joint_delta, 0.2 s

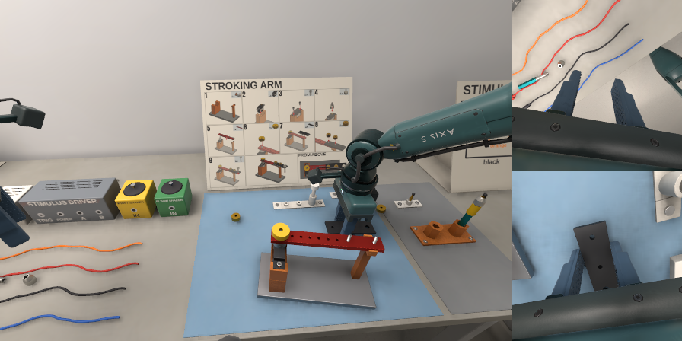R joints -58 144 33 102 -67 52 -40, 456 -249 865, -1 0 -100, 100 -9 -1, 36. L joints 106 72 -85 120 105 -104 -3, 362 306 1043, 1 -1 -100, -80 -60 0, 40. Torso joints 360. Base. Head -6 37. Camera 116 -9 1302, 79 -8 -60, -10 -100 0

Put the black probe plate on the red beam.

R500500500500500500500465 B500500500 E500500
